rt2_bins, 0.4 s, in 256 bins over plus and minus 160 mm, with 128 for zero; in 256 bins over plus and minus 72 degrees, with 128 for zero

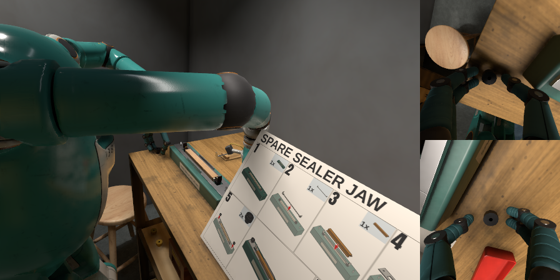R 531 -21 18, 0 0 -100, 65 76 0, 57, tips 0 -38 145, 12 36 146, -12 36 146. L 299 304 21, 0 0 -100, 59 -80 0, 39, tips 0 29 146, 12 -28 146, -12 -27 147. Base. Camera 185 -606 486, 31 85 -42, 95 -32 5

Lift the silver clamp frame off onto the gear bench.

0 128 129 141 128 128 128 139 128 128 128 128 128 128 128 128 128 128 128 138 128 128 128 175 128 128 128 128 128 128 128 128 128 128 128 128
